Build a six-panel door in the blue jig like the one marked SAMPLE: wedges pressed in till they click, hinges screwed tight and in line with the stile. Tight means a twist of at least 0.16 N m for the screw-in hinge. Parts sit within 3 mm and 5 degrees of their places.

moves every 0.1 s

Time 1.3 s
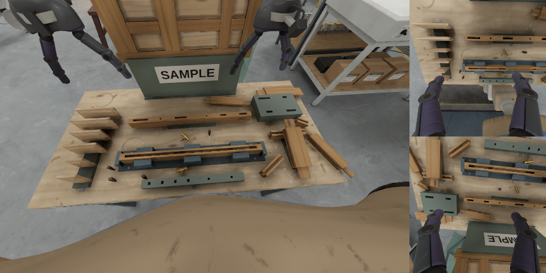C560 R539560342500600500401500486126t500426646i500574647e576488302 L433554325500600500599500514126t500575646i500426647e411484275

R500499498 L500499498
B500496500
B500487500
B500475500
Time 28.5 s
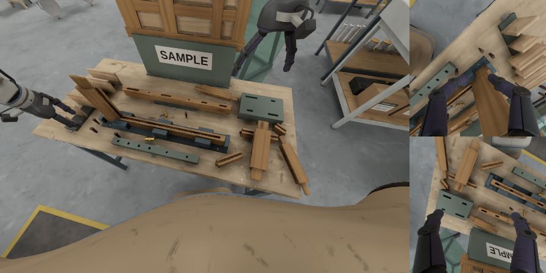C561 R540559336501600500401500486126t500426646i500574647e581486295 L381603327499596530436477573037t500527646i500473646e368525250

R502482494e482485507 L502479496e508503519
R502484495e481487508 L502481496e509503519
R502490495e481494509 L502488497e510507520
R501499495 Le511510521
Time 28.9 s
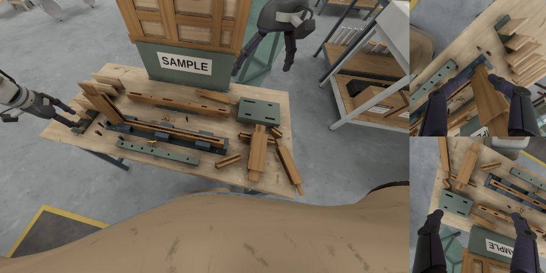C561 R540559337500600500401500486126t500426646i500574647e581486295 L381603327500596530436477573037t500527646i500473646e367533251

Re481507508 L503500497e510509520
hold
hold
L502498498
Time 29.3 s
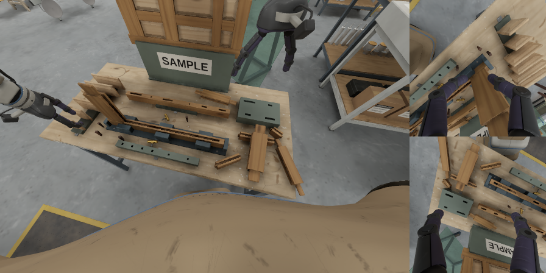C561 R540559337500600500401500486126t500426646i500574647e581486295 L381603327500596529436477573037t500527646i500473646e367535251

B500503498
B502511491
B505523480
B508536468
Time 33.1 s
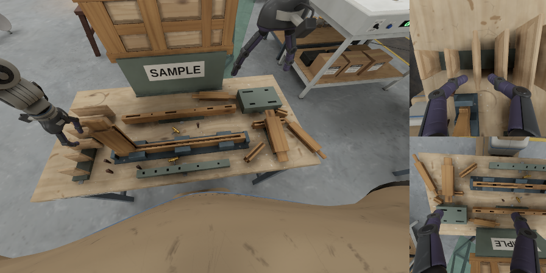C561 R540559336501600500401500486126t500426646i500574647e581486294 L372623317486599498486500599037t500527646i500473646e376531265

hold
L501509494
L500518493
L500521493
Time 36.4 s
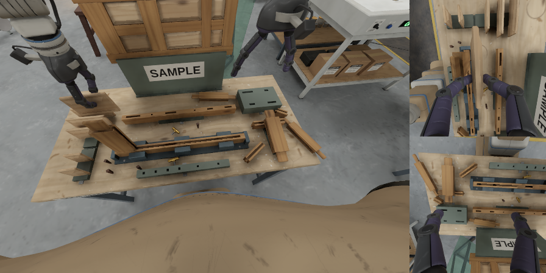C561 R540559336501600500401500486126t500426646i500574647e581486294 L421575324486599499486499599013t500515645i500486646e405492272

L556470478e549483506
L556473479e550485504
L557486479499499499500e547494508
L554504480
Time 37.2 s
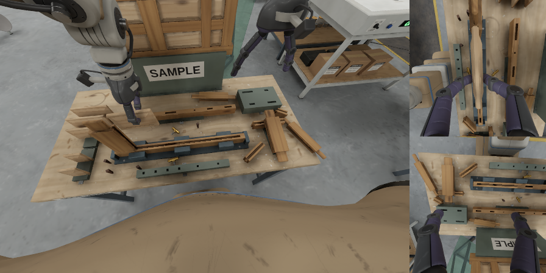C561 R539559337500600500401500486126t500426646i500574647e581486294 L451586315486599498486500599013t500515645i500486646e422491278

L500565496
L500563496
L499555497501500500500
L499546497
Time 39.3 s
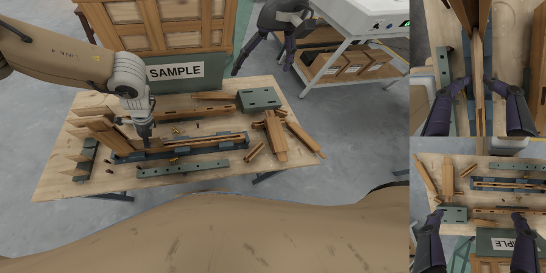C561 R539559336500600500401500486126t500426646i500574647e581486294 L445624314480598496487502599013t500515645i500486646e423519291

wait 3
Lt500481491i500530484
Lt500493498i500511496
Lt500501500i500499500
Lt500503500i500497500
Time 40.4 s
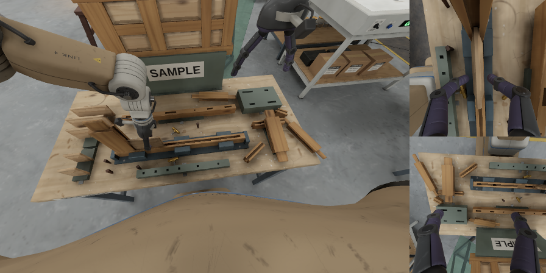C561 R539559336500600500401500486126t500426646i500574647e581486294 L445624314480598496487502599036t500527646i500475646e423520291

Li500498500
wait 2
L500500497
L500499497
L500497497
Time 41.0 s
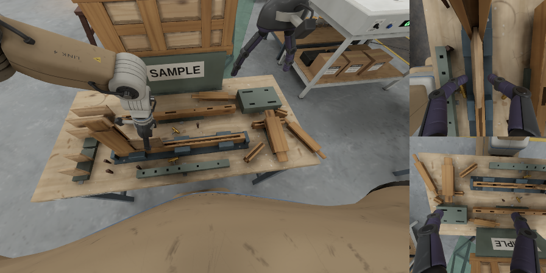C561 R539559336500600500401500486126t500426646i500574647e581486294 L445624314480598496487502599037t500527646i500474646e424520291

L501492496
L504481497
L505472497
L504479497
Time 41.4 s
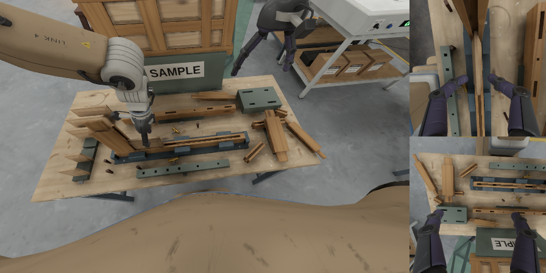C561 R539559336500600500401500486126t500426646i500574647e581486294 L447615315481598496487501599037t500527646i500474646e423515290

L501493496
L500500496
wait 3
L499501496
L498502495
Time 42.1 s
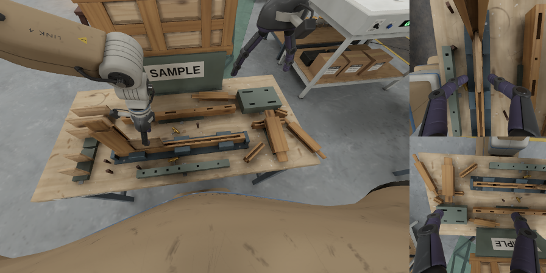C561 R539559336500600500401500486126t500426646i500574647e581486294 L447615314480598496487501599037t500527646i500474646e424513290

hold
hold
hold
R504522488499486501500t500512500i500488500e496510510 L504480496500500497500
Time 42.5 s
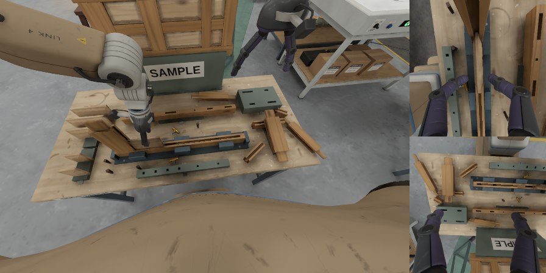C561 R539559336500600500401500486126t500426646i500574647e581486294 L447615314480598496487501599037t500527646i500474646e423513290

R508543481498471503500 L507459494501500495500
R511553477498463504500t500511500i500489500 L509447493501499494500
R511555477498461504500t500507499i500490499 L510446493501499493500
R510554478499460504500t500506500i500489500 L510445494501500493500
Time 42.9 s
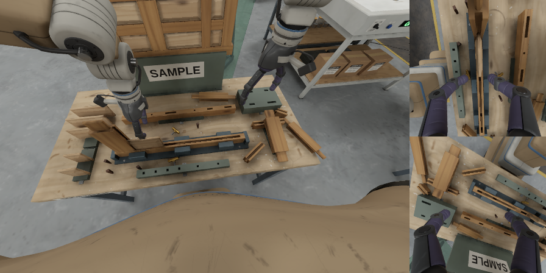C561 R543579330497600497419496442104t500439646i500560647e591494298 L450596313489599498486500599037t500527646i500474646e417501283

R510552479500461505500t500505500i500489500 L510447493500500493500e500476486
R511551479500461505500t500506500i500488500 L509452493500500494500e506475485
R511550480500461505500t500507500i500489500 L508461494500500495500e508479487
R511547481501461506500t500508500i500489500 L505478495
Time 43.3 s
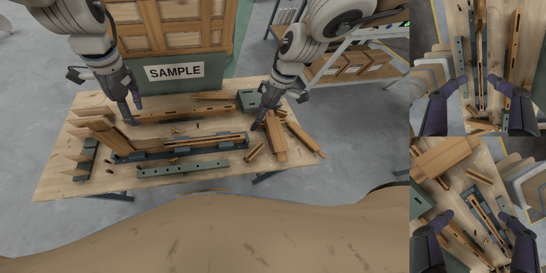C561 R548599323493600493462491408082t500447646i500546647e598504301 L454576312497600500487499599037t500527646i500474646e414489274

R511545482501461506500t500508500i500488500e506539513 L502492496
R511543483502461506500t500508500i500489500e507540511
R511542483502460507500t500508500i500495500e508540508
R512541484503461507500t500508500i500496500e507538505
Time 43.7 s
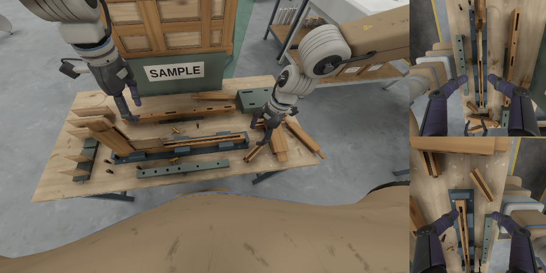C561 R552618316488599489518492402061t500457646i500534647e605518303 L454573312498600500487500599037t500527646i500474646e414487273

R512540485504462507500t500511500e505539503
R510536486504465506500t500505499i500488498e501535503
R508530487503471505500t500504500i500499500
R505518491502482503500t500507499i500491498
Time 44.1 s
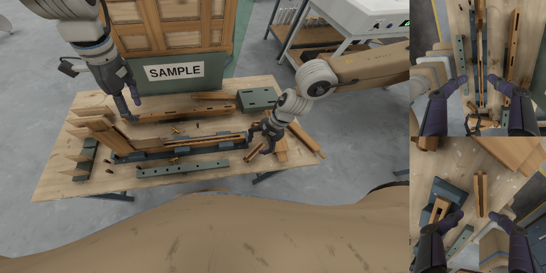C561 R556632311485598487563499422046t500465646i500527646e610530302 L454573312498600500487500599037t500527646i500474646e414487273

Rt500502500i500505500
Ri500504500
R499500498500500500500
hold
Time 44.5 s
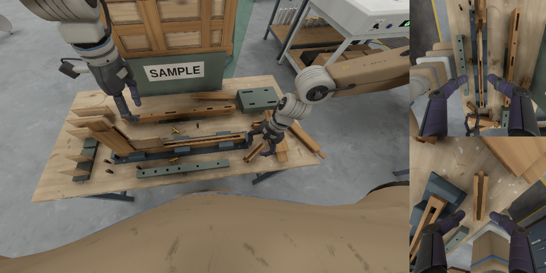C561 R557634311485598487568500426047t500468646i500531646e610531302 L454573312498600500487500599037t500527646i500474646e414487273

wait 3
R499500496
hold
hold
R500501497
hold
hold
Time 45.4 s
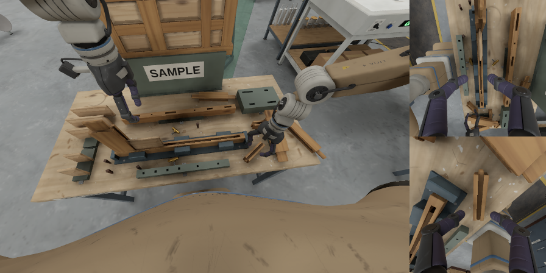C561 R557634310485598487568500426048t500467646i500532646e610531302 L454573312498600500487500599037t500527646i500474646e414487273

R499510496
R499518494
R499521494
R498518494e488521506
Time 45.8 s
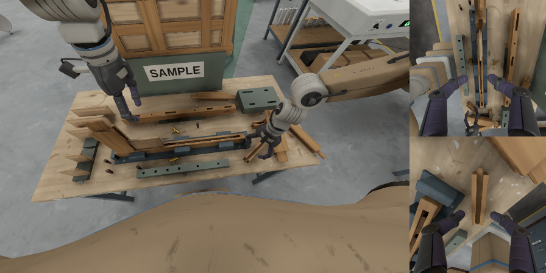C561 R557640309485598486568500426048t500467646i500532646e609535303 L454573312498600500487500599037t500527646i500474646e414487273

R497516495e489520505
R498514495
R499509497
hold
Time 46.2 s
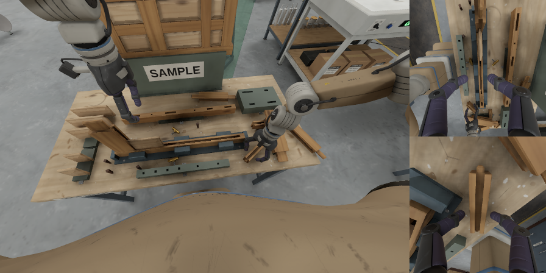C561 R556645308485598486568500426048t500467646i500532646e608541303 L454573312498600500487500599037t500527646i500474646e414487273

hold
Rt500505500i500495500
Rt500511500i500489500
Rt500511500i500489500
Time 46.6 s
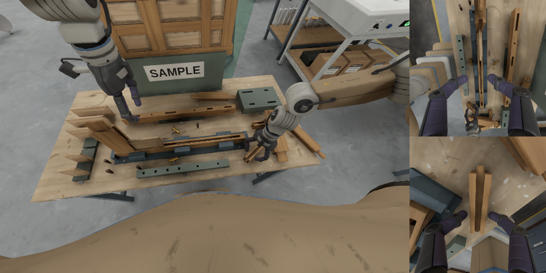C561 R556645308485598486568500426035t500474646i500526646e608541303 L454573312498600500487500599037t500527646i500474646e414487273

Rt500512500i500489500
Rt500502500i500499500
Rt500507497i500488496
Rt500517492i500474488
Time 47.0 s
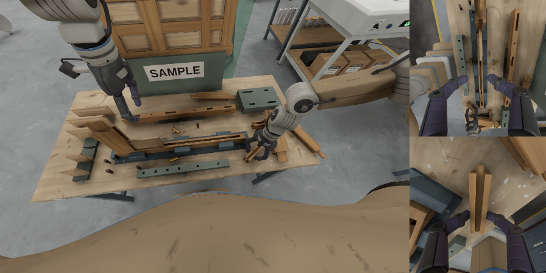C561 R556645309485598486568500426024t500480645i500520646e608541303 L454573312498600500487500599037t500527646i500474646e414487273

Rt500526487i500462479
R499498497500501499500i500464480
R498487497500506499500t500525488i500463480
R494474498500512499500
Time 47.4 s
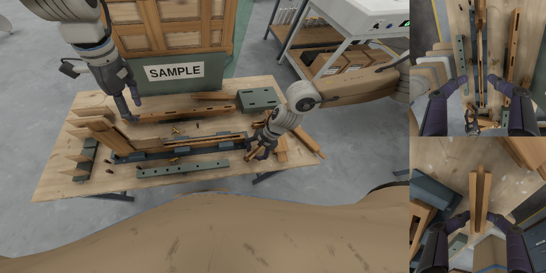C561 R555641308484598487563500423021t500481645i500519645e609540303 L454573312498600500487500599037t500527646i500474646e414487273

R485464498500515500500
R473462497500514500500
R462463498500512499500
R455467498500509499500
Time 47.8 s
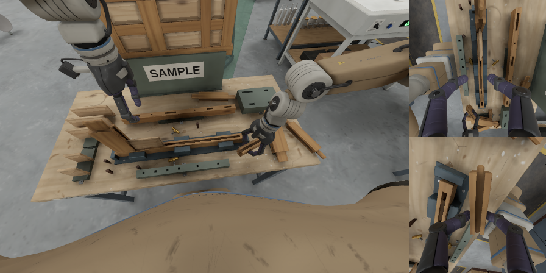C561 R543626309482598491548501412021t500481645i500519645e605532305 L454573312498600500487500599037t500527646i500474646e414487273

R452471498500506499500
R451472497499505500500e453483516
R451473497499505500500
R452473498500505500500
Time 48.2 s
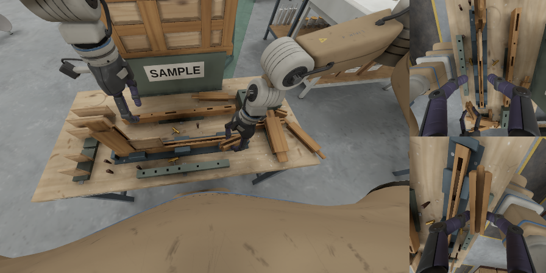C561 R524615309482598492541500409021t500481645i500519645e589525310 L454574312498600500487500599037t500527646i500474646e415487273

R451473498500506500500
R454474498500505500500
R472484497500503500500
R490494497
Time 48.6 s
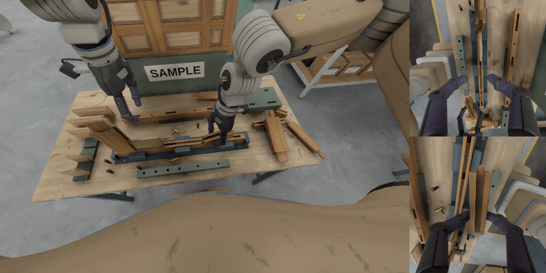C561 R509606309482598493536500407021t500481645i500519645e574519312 L454574312498600500487500599037t500527646i500474646e415487273

R500500497
hold
B500501500
B502508500
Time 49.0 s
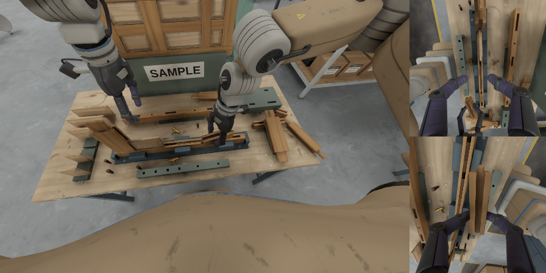C561 R509606309482598493536500407021t500481645i500519645e573519311 L454573312498600500487500599037t500527646i500474646e415487273

B505520500
B508534500
B510545500
B513555500
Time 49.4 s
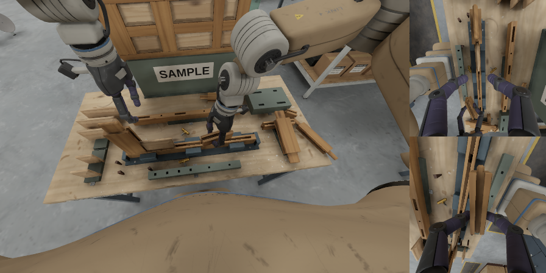C561 R508606309482598493536500407021t500481645i500519645e575519311 L454574312498600500487500599037t500527646i500474646e416487273

B514559500
B514562499
B514560499
L500502500 B512553500
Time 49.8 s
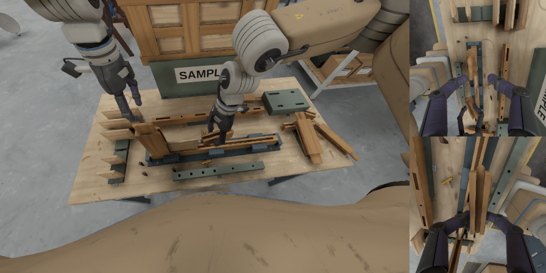C561 R509606310482598493536500407021t500481645i500519645e576519313 L454574314498600500487500599037t500527646i500474646e418488276

B510544500
L502500498 B507530500
B504517500
hold
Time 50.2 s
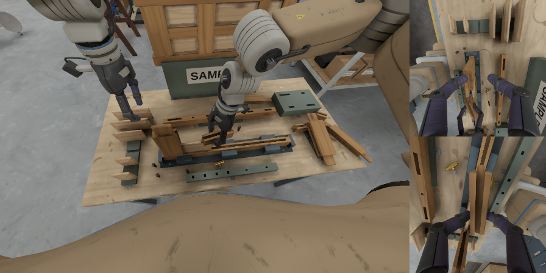C561 R510606310482598493536500407021t500481645i500519645e575519313 L455574314498600500487500599037t500527646i500474646e417488276

hold
hold
hold
R482500499500507500500 L498501498
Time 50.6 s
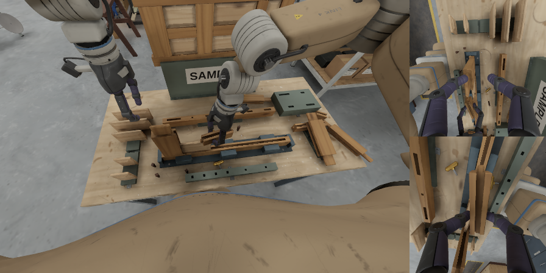C561 R508606311482598493535500406021t500481645i500519645e573519313 L454574314498600500487500599037t500527646i500474646e415488276

R468501499500513501500
R465501498500514501500
R471501498500512501500
R480505498500508500500
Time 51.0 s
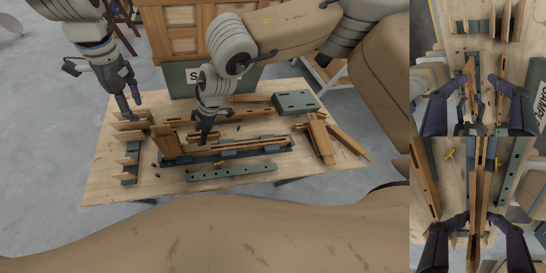C561 R495607311480598496517500401021t500481645i500519645e562521313 L454574314498600500487500599037t500527646i500474646e415488276

R489509498500505500500
R496508498
hold
R501500498
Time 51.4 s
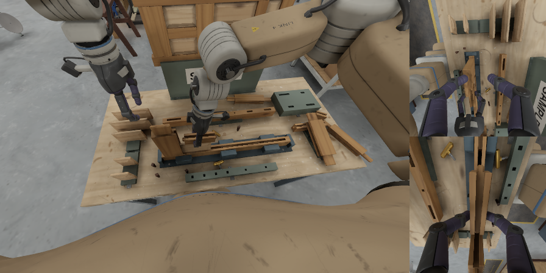C561 R493610311480598497514500401021t500481645i500519645e558524313 L454574314498600500487500599037t500527646i500474646e415488276

hold
R500500498
R496504497501500498500
R492507496501501496500
R491506496
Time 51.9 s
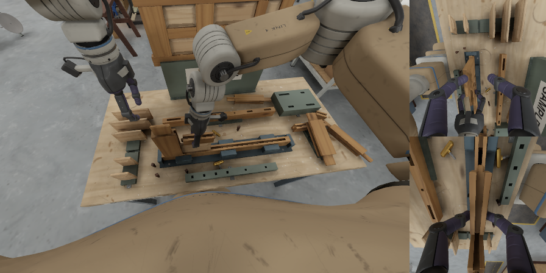C561 R491611311482598498514500401021t500481645i500519645e554524312 L454574314498600500487500599037t500527646i500474646e415488276

R493504496500500498500
R495503497
R496503497
R498504497
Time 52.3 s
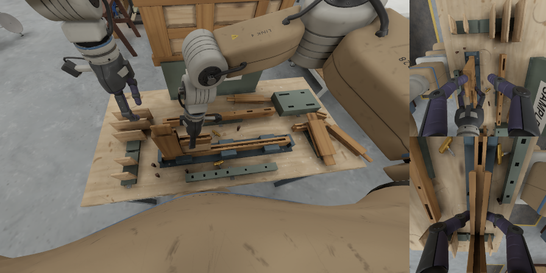C561 R488613311484599497514500401021t500481645i500519645e550525311 L454574314498600500487500599037t500527646i500474646e415488276

R500506497
R501507497
R501506498
R501504498
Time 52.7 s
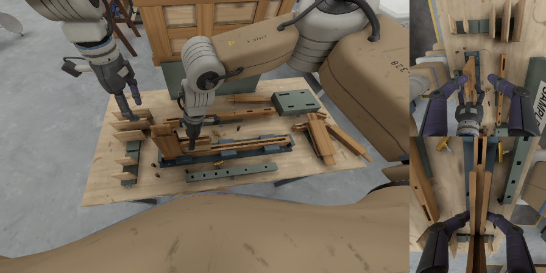C561 R488615310484599497514500401021t500481645i500519645e550527311 L454574314498600500487500599037t500527646i500474646e415488276

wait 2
Rt500513495i500480492
R501500498t500501500i500499500
R501499498t500498500i500502500
R502499498t500496500i500504500
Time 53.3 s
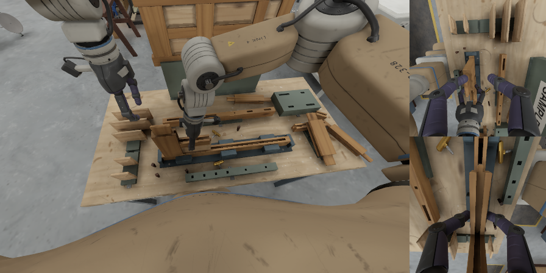C561 R488615311484599497514500401026t500479645i500522646e550527311 L454574314498600500487500599037t500527646i500474646e415488276

R502496497t500491500i500508500
R503491498t500490501i500509501
R505480498t500493501i500507501
R506472498
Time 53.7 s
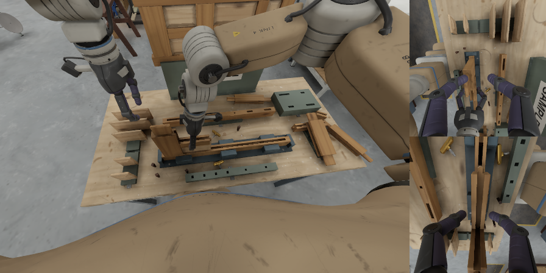C561 R489610311484599498514500401044t500470646i500530647e551524311 L454574314498600500487500599037t500527646i500474646e415488276

R505478497i500501500
hold
hold
hold
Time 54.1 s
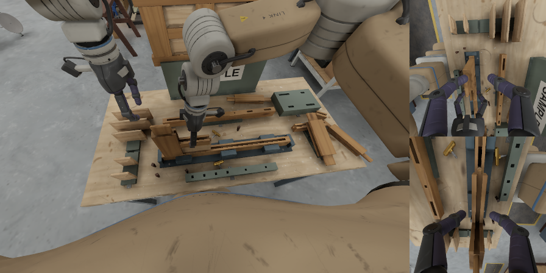C561 R489606311484599498514500401044t500469646i500530646e552521311 L454574314498600500487500599037t500527646i500474646e415488276

hold
hold
R502500498
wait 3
B500500496
B501497484
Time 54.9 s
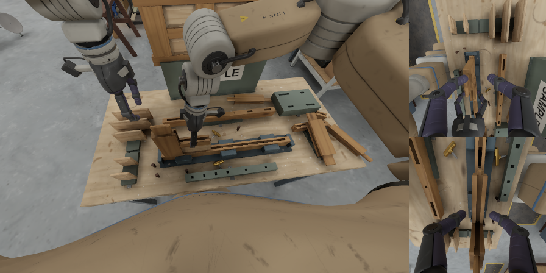C561 R490606311484599498514500401044t500469646i500530646e553521311 L454574314498600500487500599037t500527646i500474646e415488276

R502500497 B501493468
B502490452
B502488440
B502486431
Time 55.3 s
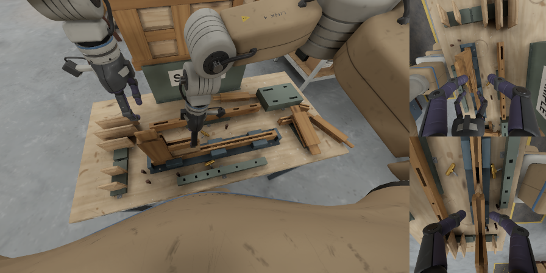C561 R490606311484599498514500401044t500469646i500530646e553521311 L454574315498600500487500599037t500527646i500474646e416488276

B501485428
B501485430
B501487439
B501489451
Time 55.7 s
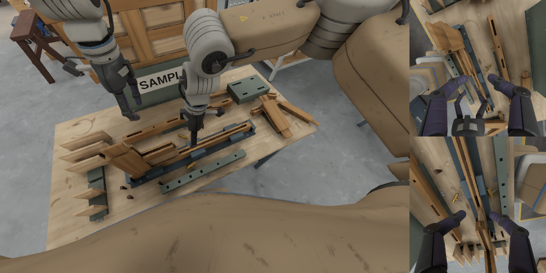C561 R489606312484599498514500401044t500469646i500530646e552521313 L454574315498600500487500599037t500527646i500474646e415488278

B501493467
B500496484
hold
R499499499
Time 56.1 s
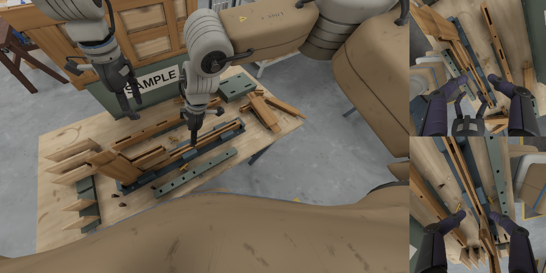C561 R489606313484599497514500401044t500469646i500530646e552521313 L454574316498600499487500599037t500527646i500474646e415488279

hold
hold
hold
R518503512500504500500t500489500i500511500
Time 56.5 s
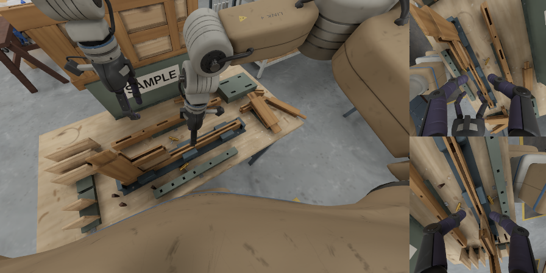C561 R489606313484599497514500401044t500469646i500530646e552521313 L454574316498600500487500599037t500527646i500474646e416488279

R535506527500507500500t500477500i500523500
R546509535500507500500
R547509535500505500500
R548509537500505499500
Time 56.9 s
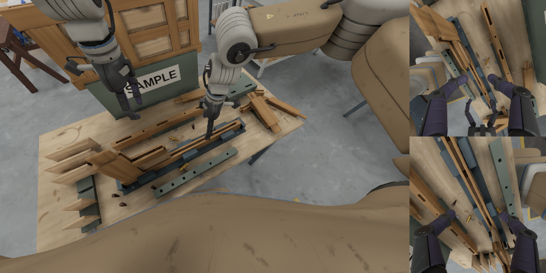C561 R505609326484599499505499400087t500448646i500551647e567523316 L454574316498600500487500599037t500527646i500474646e415488279

R547509536500506499500
R547509536501508499500
R547509537501510499500
R547510537501514499500
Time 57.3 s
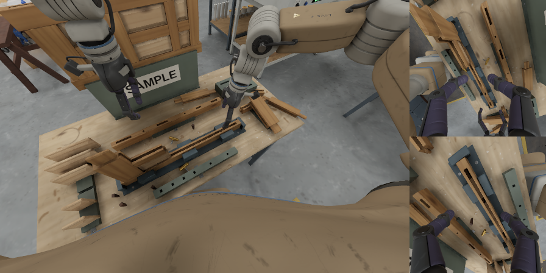C561 R524613342485599500494499400090t500447646i500553647e580525316 L454574316498600500487500599037t500527646i500474646e415488279

R547510536501518499500
R547511535501524499500
R545511534501527500500
R546511534501530500500
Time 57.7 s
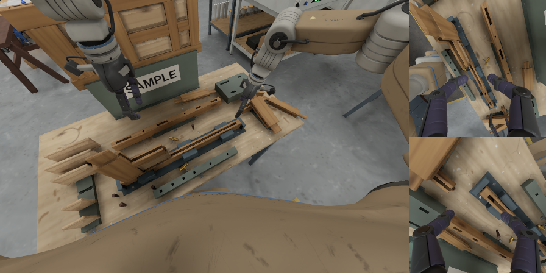C561 R543618358486599505463500407090t500447646i500553647e587529315 L454574316498600500487500599037t500527646i500474646e415488279

R546511533501531500500
R546511533501532501500
R544511532502532501500 L499500498
R541511528502529501500
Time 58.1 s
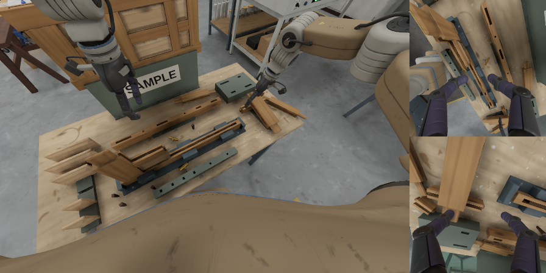C561 R562623373488599511427499432090t500447646i500553647e588535315 L454574316498600500487500599037t500527646i500474646e415488279

R534509522501525501500e465519504
R518503510501514501500e471513504
Re481508503
R499498495
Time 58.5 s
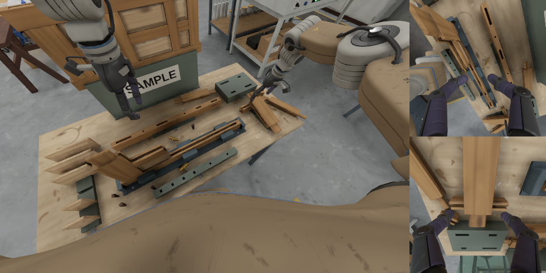C561 R572626381489598514413498450090t500447646i500553647e581539316 L454574316498600500487500599037t500527646i500474646e415488278

hold
hold
hold
hold
R499498491
